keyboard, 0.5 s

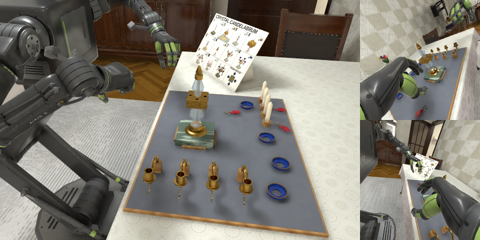R -177 360 701, -14 85 51, 58 -34 74, 53, tips 15 13 124, 24 81 126, 6 81 125, -10 40 66, -21 39 60. L -43 411 1023, 14 87 -47, -53 47 71, 42, tips 15 -18 124, 24 -76 126, 7 -75 125, -10 -40 66, -22 -39 59. Base. Camera 616, 1 54 84, 100 -1 0

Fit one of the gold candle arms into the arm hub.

R> d3 r5 s2 L> d3 r5 s3
